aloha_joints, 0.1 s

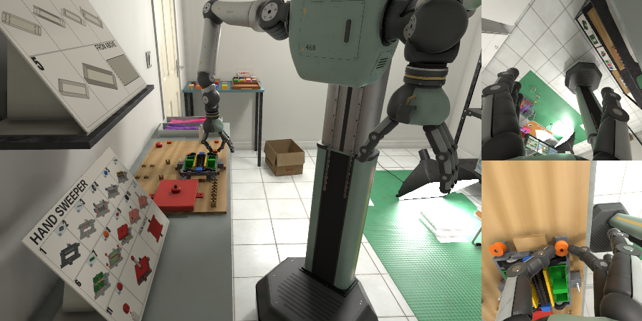R joints 27 100 -94 118 -25 -15 -39, 151 -501 861, -3 3 -100, -72 70 4, 18, tips 0 -19 145, 23 78 145, 0 17 146, -23 79 145. L joints -31 133 20 119 -56 23 -125, 455 359 1159, 0 0 -100, 0 -100 0, 126, tips 0 76 145, 23 -74 147, 0 -74 147, -23 -74 147. Torso joints 884. Base. Camera 1032 502 1400, -66 -63 -41, -69 72 0
[-0.536, 2.321, 0.356, 2.070, -0.985, 0.402, -2.181, 1.00, 0.000, 0.076, 0.145, 0.023, -0.074, 0.147, 0.000, -0.074, 0.147, -0.023, -0.074, 0.147, 0.468, 1.747, -1.643, 2.054, -0.444, -0.258, -0.681, 0.14, 0.000, -0.019, 0.145, 0.023, 0.078, 0.145, 0.000, 0.017, 0.146, -0.023, 0.079, 0.145, 0.884, 0.000, 0.000, 0.000]

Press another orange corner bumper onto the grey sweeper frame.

[-0.536, 2.321, 0.356, 2.070, -0.985, 0.402, -2.181, 1.00, 0.000, 0.076, 0.145, 0.023, -0.074, 0.147, 0.000, -0.074, 0.147, -0.023, -0.074, 0.147, 0.464, 1.741, -1.647, 2.049, -0.438, -0.258, -0.691, 0.02, 0.000, -0.012, 0.142, 0.023, 0.078, 0.145, 0.000, 0.006, 0.142, -0.023, 0.079, 0.145, 0.884, 0.000, 0.000, 0.000]
